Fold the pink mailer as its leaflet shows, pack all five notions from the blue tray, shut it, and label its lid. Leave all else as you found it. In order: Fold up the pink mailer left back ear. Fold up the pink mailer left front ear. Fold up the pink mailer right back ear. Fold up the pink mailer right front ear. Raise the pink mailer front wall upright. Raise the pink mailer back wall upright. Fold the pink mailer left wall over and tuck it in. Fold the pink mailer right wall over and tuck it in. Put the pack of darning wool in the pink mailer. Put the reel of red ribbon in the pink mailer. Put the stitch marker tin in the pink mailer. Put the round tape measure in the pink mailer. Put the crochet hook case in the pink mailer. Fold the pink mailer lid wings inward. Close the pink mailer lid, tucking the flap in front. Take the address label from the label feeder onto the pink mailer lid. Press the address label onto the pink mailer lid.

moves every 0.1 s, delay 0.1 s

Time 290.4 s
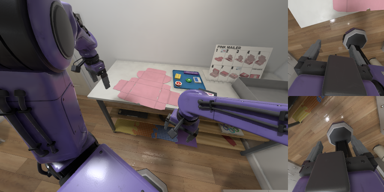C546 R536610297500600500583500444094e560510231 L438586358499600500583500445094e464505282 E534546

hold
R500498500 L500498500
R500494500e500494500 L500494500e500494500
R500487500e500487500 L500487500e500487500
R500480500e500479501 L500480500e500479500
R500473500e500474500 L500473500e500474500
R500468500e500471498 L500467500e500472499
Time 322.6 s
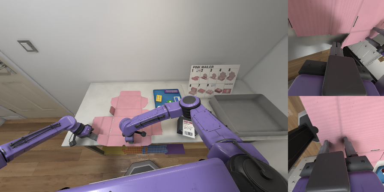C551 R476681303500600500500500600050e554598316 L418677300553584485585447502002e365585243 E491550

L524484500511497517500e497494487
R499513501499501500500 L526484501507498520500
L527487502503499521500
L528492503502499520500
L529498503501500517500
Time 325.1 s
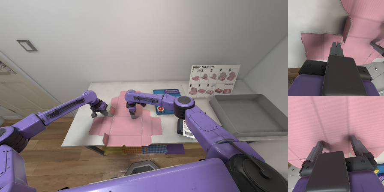C551 R477679355500600499501501600094e546598314 L425668345520598498598480500002e380587271 E491550

L497509524
hold
hold
hold
hold
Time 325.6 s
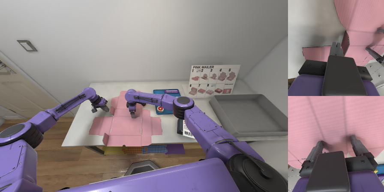C551 R477679356500600500501500600094e545598314 L424671353528596498596472500002e387592277 E491550

R501502499
R502503497
R503504496
R502505496
R501506497 L505501501500499499500
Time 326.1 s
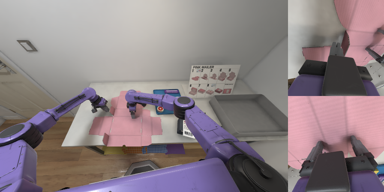C551 R478680355500600500501500600094e546598314 L424671353528596499596472500002e386592277 E491550

R500508498 L510503502
R499510499 L510503502
R499512499 L509502502
R499513499 L512499502500500502500
L520497503500500505500
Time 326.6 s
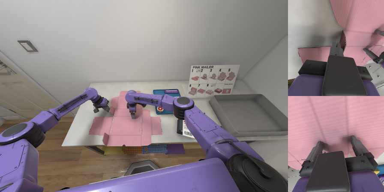C551 R477681355500600500501500600094e545599315 L426672354528596499596472501002e387592279 E491550

L528498503500500508500
L532502503500500510500e515497514
L532510501500500510500
L530516501500500509500
L525524501500500507500
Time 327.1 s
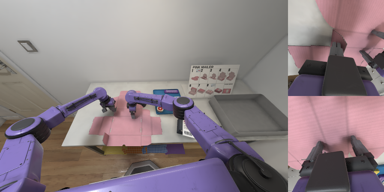C551 R477681356500600500501500600094e545599315 L437672355517598499598483501002e391591283 E491550

L519528501
L511523501
L505514502500500501500
hold
L499499502
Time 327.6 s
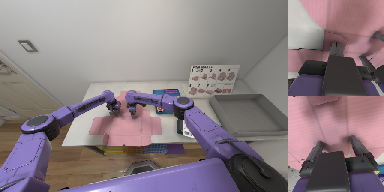C551 R477681356500600500501500600094e545599315 L444679354512599500599488500002e398593287 E491550

L494479502500500503500e493489499
R500510499 L489458503500501507500e489477499
R502494498500502500500 L482445504500503510500e488470500
R506478497500505500500e518490506 L478448504500507510500e488471500
R512473496500511500500 L484463503500513507500e493481499
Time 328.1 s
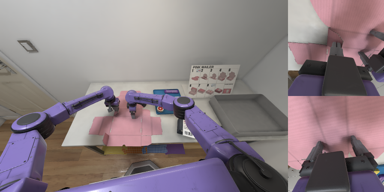C551 R478680354500600500502500600094e546598314 L441667354505600500600495499002e396588286 E491550

R518475496500517500460 L495477501500519504538
R523486493500522500460 L504488499500523502500
R524493494499524500460 L508493500500525501500
R525495494499525500474e528494502 L508496500499526501500
R524496495499524500500 L508497500499526500500
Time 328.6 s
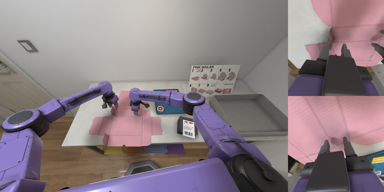C551 R485673352500600500527500596033e556594317 L439659355500600500596500472040e395583286 E491550

R524495494500524500500 L508497500500526500500
R524495494500524500500 L509498500500526500500e504505502
R524496495500524500500 L509501500500526500500e504507501
R524497496499525500500 L508505500500526500540e505509502
R523498499499525500500 L508507500500526500540e505508502
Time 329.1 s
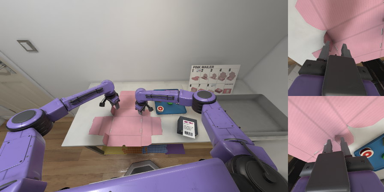C551 R495671350500600500557500582030e567591317 L443658355500600500580500440040e396584287 E491550

R523500500499525499476 L507508499500526500540e504508501
R523501501500524499500 L508508499501526500522
R523501502500524499500 L508508500501525500500
R524501503500524500500e518498496 L508509500501525500500
R524501503500524500500 L507510499500525500500
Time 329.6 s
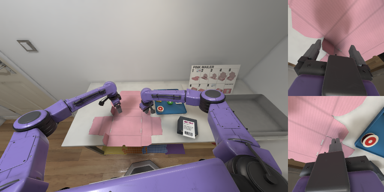C551 R505671350500600500582500558001e575588316 L446661355500600500553500415094e398587288 E491550

R523501503500524500500 L507512499500526500500
R522501503500524500500 L508515500500526500500e508512502
R523505505500524500500 L509522500500526500500e510517501
R523512506500524500500 L509529500500525500500
R520522507500521500500 L508536500500522500500
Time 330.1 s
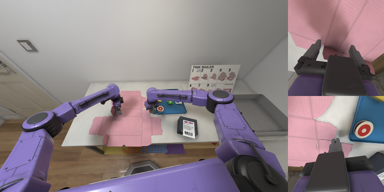C551 R514672351500600500596500528001e582587314 L450667355500600500520500402094e401591289 E491550

R516528507500516500500e501513497 L507539500501518500500
R510523505500510500500 L504530500501511500500
R505513503
hold
R500501499500500500500
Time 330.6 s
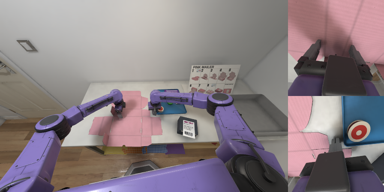C551 R519680353500600500600500510001e583590312 L452679355500600501500501400094e406597289 E491550

hold
hold
L500503499
L500505499
L500506498
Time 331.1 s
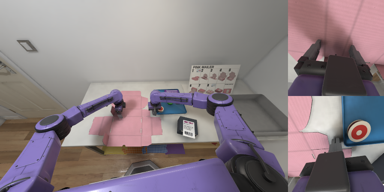C551 R519680353500600500600500510001e583591312 L452679355500600501500501400094e406597289 E491550

R499500500 L500505499
R496503501 L500505499
R492506502 L500507500
R490507501 L500509500
R490507501 L500511500
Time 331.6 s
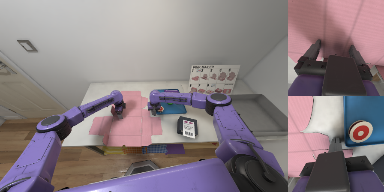C551 R518681353500600500600500510001e582591313 L452681355500600501500501400094e406598289 E491550

R493505501 L500512500
R494504502
R495503502
R495502502
R496501502
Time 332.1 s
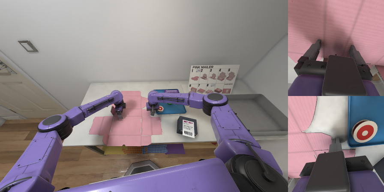C551 R515682354500600500600500510000e579592315 L451681356499600501500501400094e407598290 E491550

R497500502
hold
hold
R497500503503500500500
R496499503506500501500
R496498502510500501500
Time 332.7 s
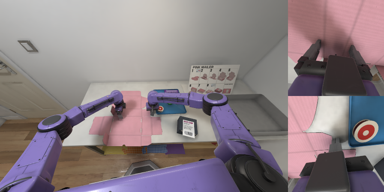C551 R515681354501600501600499510000e579592315 L451681356499600501500501400094e407598290 E491550

R496497502512500502500e512499496
R496496502513500503500
R496496502513500505500
R496497501512500506500 L500512500
R496497501510501508500
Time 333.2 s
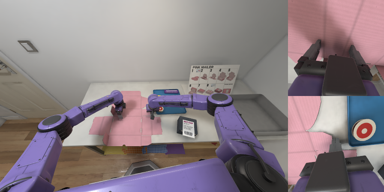C551 R515680354498598519600500509000e583591313 L451681356499600501501501400094e407598290 E491550

R495497501507504512500
R495496500503508516500
R494496500500509520500
R493496500497509523500
R492496500495505525500e527506482
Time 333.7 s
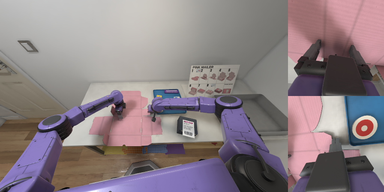C551 R514679354483595527598517501000e591591310 L451681356499600501501501400094e407598290 E491550

R492496500495501527500
R490497500495497527500
R488498501496495525500
R485498501493492518500
R481497502489490509500
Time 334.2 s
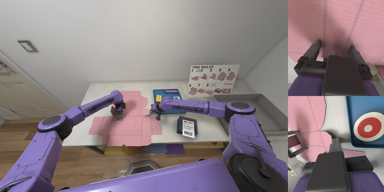C551 R512678354452585521587549499000e600593303 L451681356499600501501501400094e406598290 E491550

R478492503486491498500
R475487502485493489500
R474483501488496482500
R473483501493498479500e455481528
R472487502497499478500e452483525
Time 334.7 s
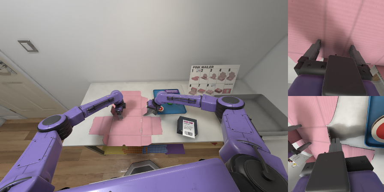C551 R504674353457590502590543499001e592591309 L452681356499600501500501400094e407598290 E491550

R471492503499500479500
R470498503500500482500
R469503503500500486500
R469511502500500489500
R471518502500500492500
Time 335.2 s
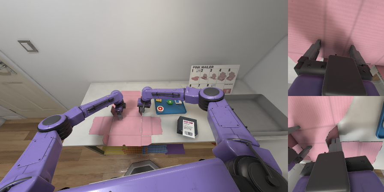C551 R492671354481598500598519499001e573586318 L452681356499600501500501400094e407598290 E491550

R476525502500500494500e463515500
R482528502
R489522501
R494514501
R498506502500500500500
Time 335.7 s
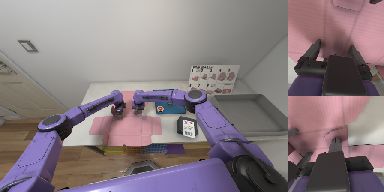C551 R484680354488599500599512499001e558591318 L452681356499600501500501400094e407598290 E491550

hold
hold
hold
R504482503500500496500
R511461503500500493500e509473505 L500510499
R523445501500500490500e518462506 L500499491
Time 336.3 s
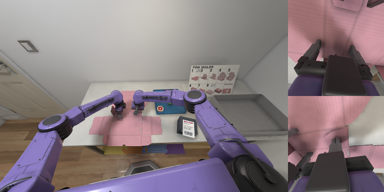C551 R484679354488599500599512499001e557590319 L452681356499600501500501400094e407598290 E491550

R535446494499500490500e530462503 L500488480
R545462481499501492500 L500486462e466493483
R549478466 L499487448500500500460e462493478
R544498451500502498500 L500494438500500500460e462495475
R535511442500503499500 L501498434500500500467e466497475
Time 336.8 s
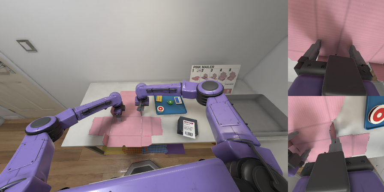C551 R497661348499600500600501499001e570577318 L452678345499600501500501400083e399596285 E491550

R527519437499504500500 L501500435e468497474
R524521436499504500500 L500500435e471495475
R523520434499504500500 L499499435e474496475
R524520432499504500500 L499499435e476496475
R524519432499504499500 L499503441e480501476
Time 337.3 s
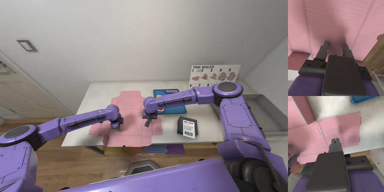C551 R509667325500600501600501494001e584576314 L452677320500600502500502400050e386594275 E491550

R523520435499504500500 L498508450e486504480
R518525446 L499509467
R513530460499502500500 L499506483
R507525476
hold
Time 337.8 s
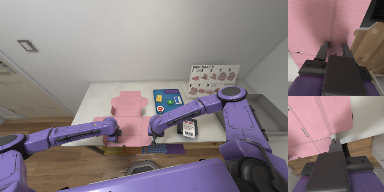C551 R517676301500600500599500489001e590580312 L451679302500600501500501400050e380595268 E491550

hold
hold
hold
L501502499
L502503499
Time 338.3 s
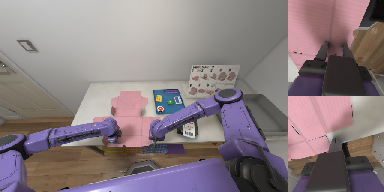C551 R518680298500600500599500489001e589583312 L451679302500600501500501400050e380595268 E491550

L502505499
R500501500 L501505500
R497503499 L500506500
R493506498 L500506500
R491507498 L500508500
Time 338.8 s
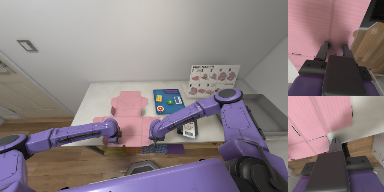C551 R518680298500600500599500489001e589583312 L452681302499600501500501400051e380596268 E491550

R491507499 L500510500
R492505500 L500511500
R493503501500500500500
R493502500
hold
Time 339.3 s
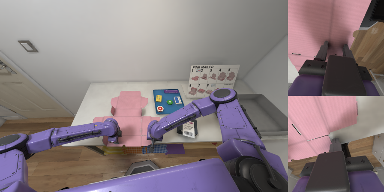C551 R515682299500600500599500489000e584584314 L451681303499600501500501400050e380596269 E491550

R496500501
hold
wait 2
R497499501497500501500
R497498501494500501500e504501498
R497497501490500501500
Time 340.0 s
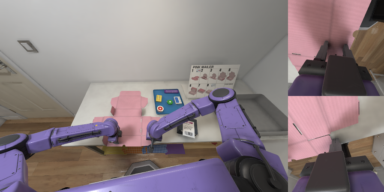C551 R514681298501600499599499489000e584584314 L451681302499600501500501400050e380596269 E491550

R497496501487501502500
R497496501486501503500
R497496501486501505500
R496496501487500506500
R496497502489499508500
